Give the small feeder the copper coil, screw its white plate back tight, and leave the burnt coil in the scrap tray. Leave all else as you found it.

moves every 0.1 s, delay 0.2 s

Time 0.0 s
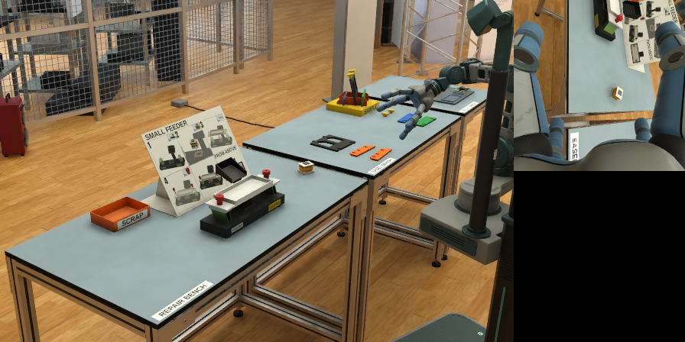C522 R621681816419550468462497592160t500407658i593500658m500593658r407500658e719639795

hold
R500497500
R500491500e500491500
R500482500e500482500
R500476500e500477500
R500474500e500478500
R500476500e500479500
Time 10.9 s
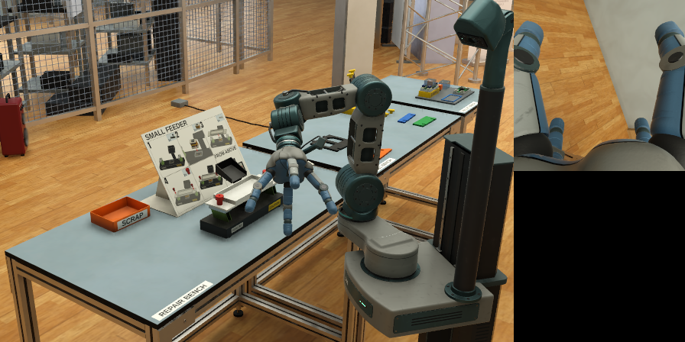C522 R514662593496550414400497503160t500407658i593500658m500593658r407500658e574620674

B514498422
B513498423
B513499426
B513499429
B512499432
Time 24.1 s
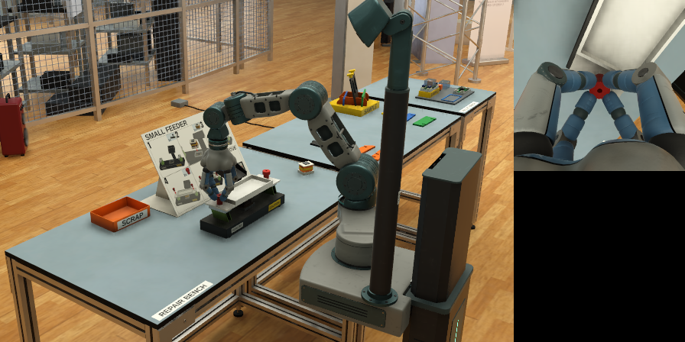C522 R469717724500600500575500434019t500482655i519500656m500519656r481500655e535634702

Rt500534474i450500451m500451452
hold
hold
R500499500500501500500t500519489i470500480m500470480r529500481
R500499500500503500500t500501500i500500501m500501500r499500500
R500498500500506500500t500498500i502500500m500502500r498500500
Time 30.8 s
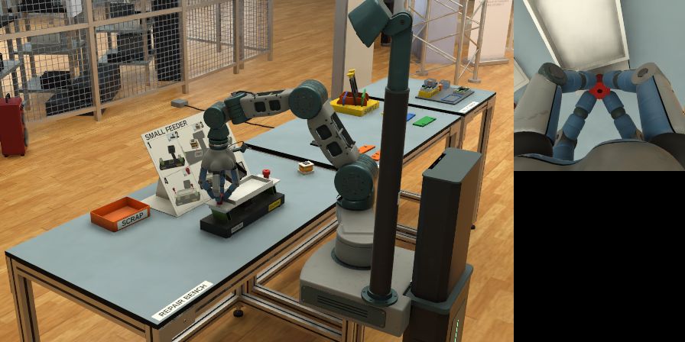C522 R469717724500600500510500401018t500482656i519500656m500519657r481500656e535632702

R500499499500444500500
R500499499500464500500
hold
hold
hold
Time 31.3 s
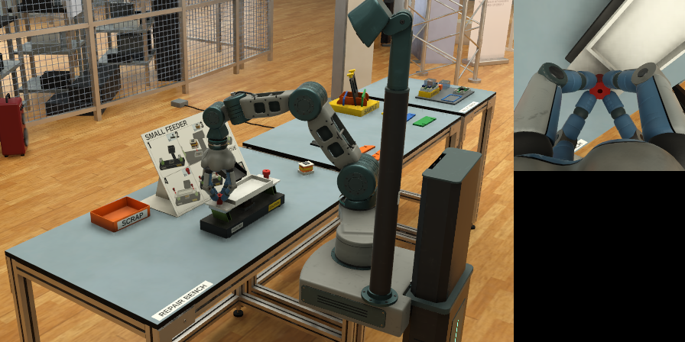C522 R469717724501600500582499443018t500482656i519500656m500519657r482500656e535634702

Rt500520488i469500479m500469479r530500480
R501498499500502500500t500499500i499500500m500501500r499500500
R500498499500506500500t500498500i502500500m500502500r498500500
R500498500500513500500t500497500i504500500m500504500r496500500
R500498500500531500500t500492500i508500500m500508500r492500500
R501499500500549500500t500490501i509500500m500509500r491500501
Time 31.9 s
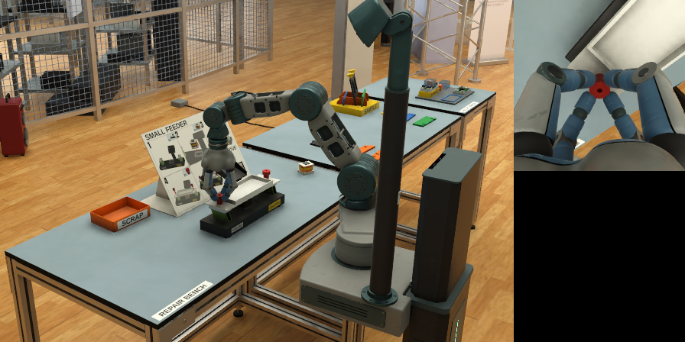C522 R469716724501600500579499438024t500479656i522500657m500522657r479500657e535633702

R501500500500557500500t500492501i507500500m500506500
R500500500500559500500t500497501
R500500500500560500500i501500500e500500500
R500500500500560500500
R500500500500559500500
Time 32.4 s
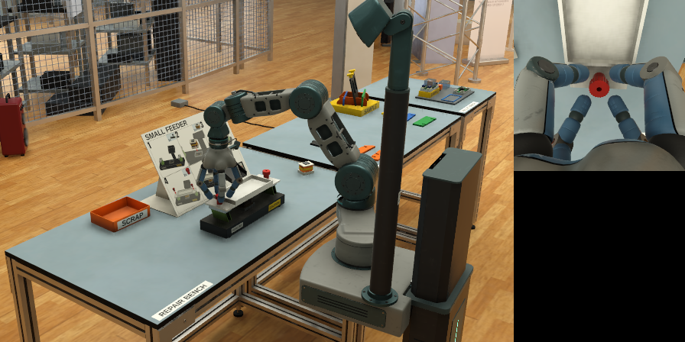C522 R469716724500600500499500400042t500469657i531500657m500530657r470500657e536632702

R500500500500559500500
R500500500500559500500e500501500
R500500500500559500500
R500500500499560500500
R499500500499560500500
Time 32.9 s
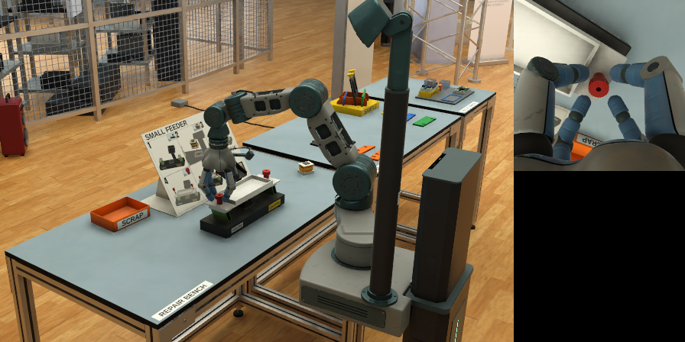C522 R469716724500600500411500455041t500470657i531500657m500530657r470500657e536632701

R500500501500559500500
R501500500500559500500
R501500500500559500500
R500500500500559500500e500500500
R500500500500559500500
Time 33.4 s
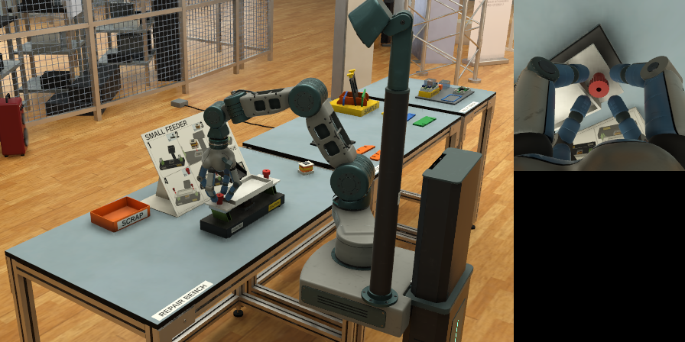C522 R470716724500600500419500558041t500470657i531500657m500530657r470500657e535630701

R501500500500559500500
R500500500500559500500
R499500500500560500500
R500499500500560501500e501501501
R500500500500559501500
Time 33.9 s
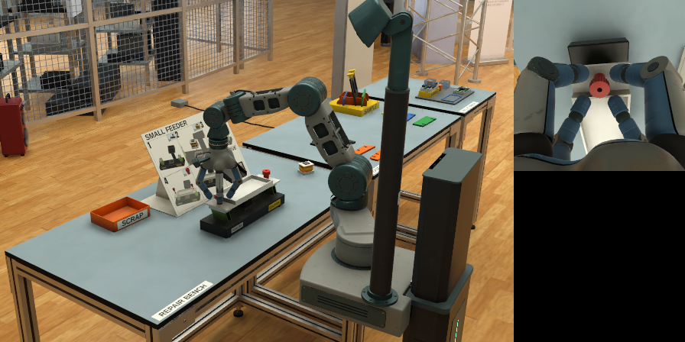C522 R470716724501600500514499599041t500470657i531500657m500530657r470500657e534629700

R501500500500559500500
R499500500500559500500
R499500499500559500500
R501500500500555500500
R501499501500536500500
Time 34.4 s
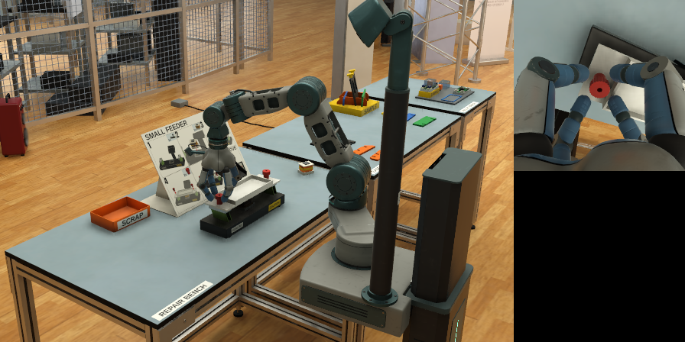C522 R469716724500600500594500534041t500470657i531500657m500530657r470500657e534629700

R500500500
hold
hold
hold
Rt500512500i489500500m500489500r512500500
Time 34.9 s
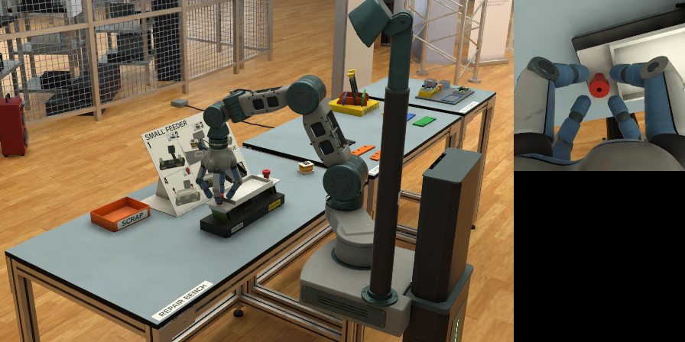C522 R470716724500600500600500492041t500470657i531500657m500530657r470500657e534628700

R500500500500499500500
R500500500500496500500t500512500i489500500m500489500r512500500
R500501500500491500500t500503500i496500500m500496500r506500500
R500501500500472500500t500508496i490500495m500489495r512500494
R500501500500452500500t500523486i468500480m500467479r533500478
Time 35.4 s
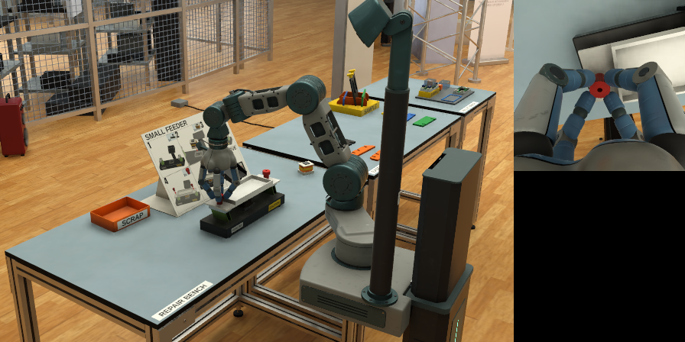C522 R469716724500600500600500499023t500480659i522500658m500522658r479500659e534628700

R500501500500442500500t500534476i454500462m500454461r547500460e503504502
R500500500500440500500i456500464m500455463r545500462
R500500500500440500500t500533476i454500460m500453459r547500458
R500500501500440500500t500535474i452500457m500451455r549500454
R500500501500440500500t500536473i451500455m500450453r550500452
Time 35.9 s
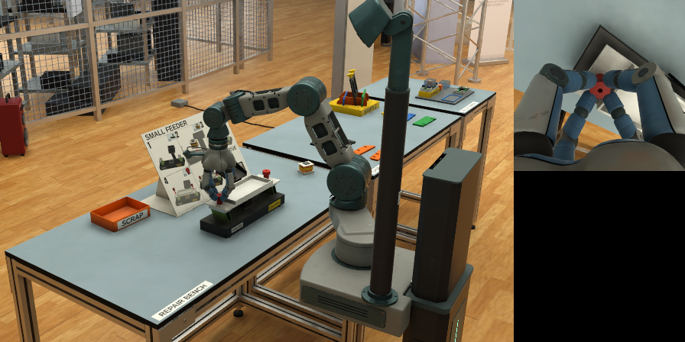C522 R469717724501600500556499583019t500482657i520500656m500520657r482500657e534630700

R500500501500440500500t500536472i450500453m500449451r551500450
R499500500499440500500
R499500500499440500500e502503502
R499500500500440500500t500537472i450500452m500449450r551500449
R499500500500440500500t500537471i450500451m500448449r551500448
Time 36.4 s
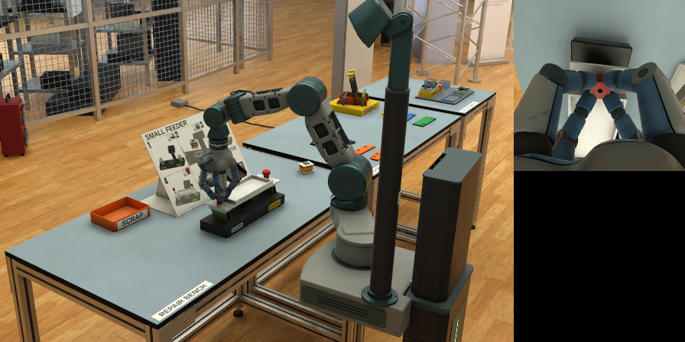C522 R470717724500600500452500588019t500482656i519500656m500520657r482500657e535630701

R499500500500440500500
R499500500499440500500e502504502
R499500500500440500500
R499500499500440500500
R499500499500440500500
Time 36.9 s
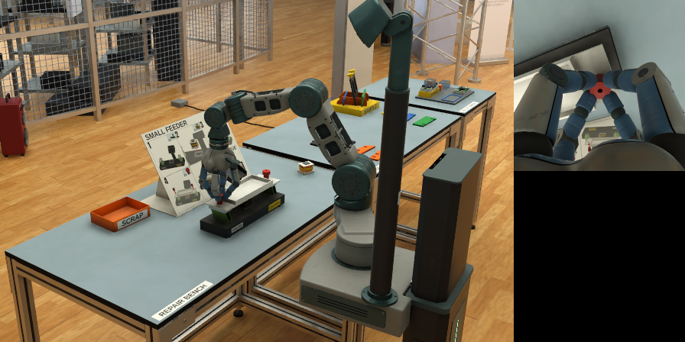C522 R470716724500600500400500497018t500482656i519500656m500520657r482500657e535632701

R499500499500440500500
R499500499500440500500
R500500499500440499500
R500500499500440499500e501503500
R500500499500440500500i449500450m500448447r552500447
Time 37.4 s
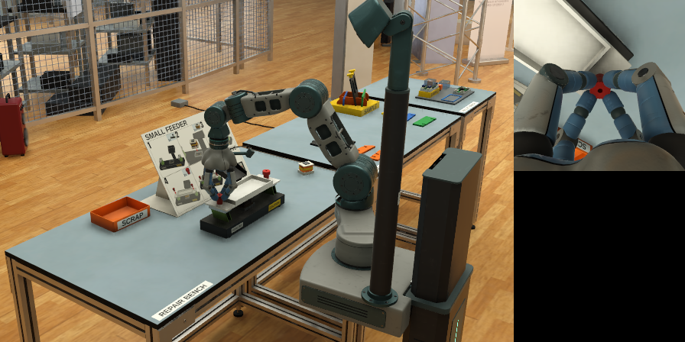C522 R469716724500600499457499410018t500482656i519500656m500520657r482500657e535632702

R500500499500440500500
R500500499501440500500
R500500499500440500500
R501500499500444500500e503504500
R501500499500464500500
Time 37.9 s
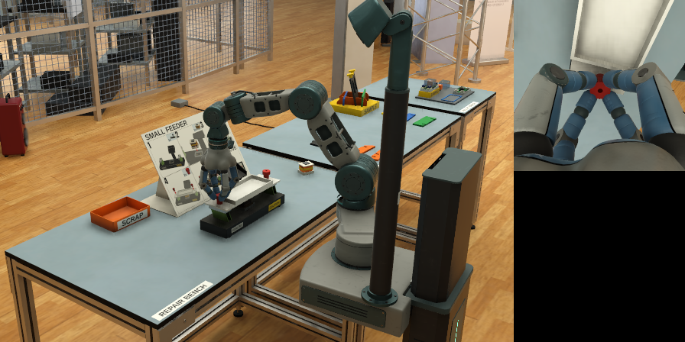C522 R469716724500600500561500420018t500482656i519500656m500519657r482500657e535633702

hold
hold
hold
Rt500521488i469500480m500468479r532500479
R501499500500503500500t500501500i501500500m500501500r501500500
R501499500500507500500t500498500i502500500m500502500r498500500
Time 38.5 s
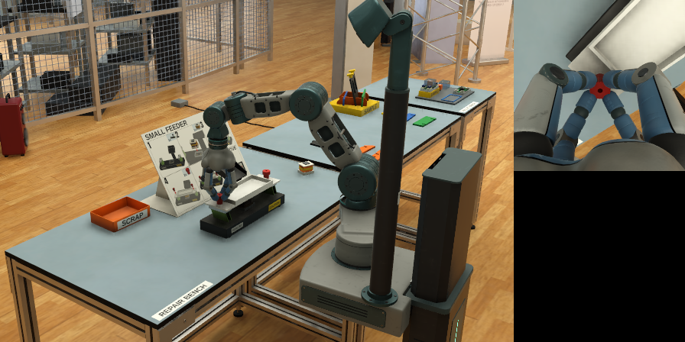C522 R469716724500600500583500444018t500482656i519500656m500519657r482500657e536634702

R501499500500513500500t500496500i504500500m500504500r496500500
R500499500500531500500t500491499i509500500m500509500r490500499
R500499500500549500500t500490500i510500500m500509500r489500499
R500500500500558500500i506500500m500506500r492500499
R500500500500559500500t500497500r497500500
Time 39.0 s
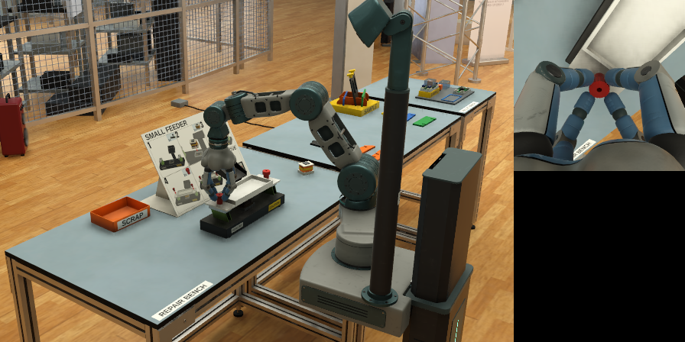C522 R469716724500600500559500419033t500474657i526500657m500526657r475500657e536633702

R500500500500559500500t500500501
R500500500500560500500i500500501e500501500
R500500500500560500500
R500499500500559500500
R500500500500559500500
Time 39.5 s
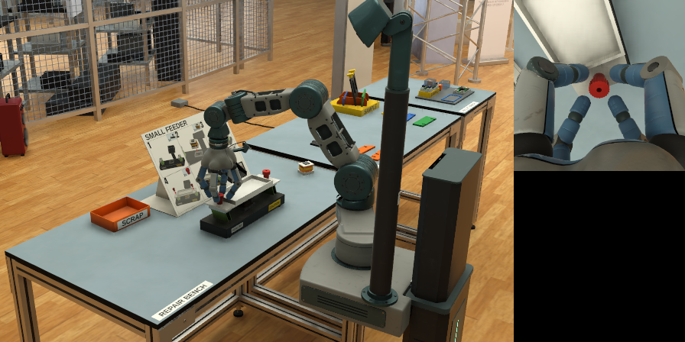C522 R469716724500600500456500410042t500469658i531500657m500530657r469500657e536632701

R500500500499559500500
R500500500499559500500
R500500500500559500500
R500500500500560500500e500500500
R500500500500560500500
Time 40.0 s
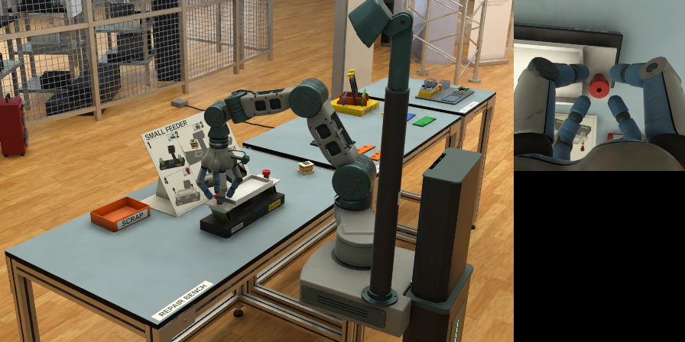C522 R469716724500600500400500497042t500469658i531500658m500530657r469500657e535631701

R501500500499559500500
R499500500499559500500
R500500500500559500500
R500500500500559500500e500500500
R500500500500559500500
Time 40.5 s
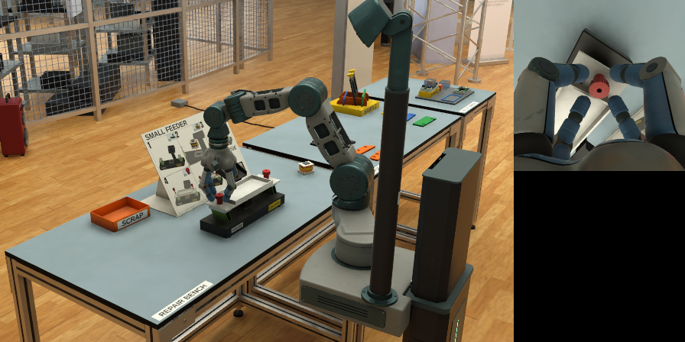C522 R469716724500600500451500587042t500469658i531500658m500530657r469500657e535630701

R501500500500559500500
R500500500500560500500
R500499500500560500500
R500499500500559500500e500500500
R500500500500559500500
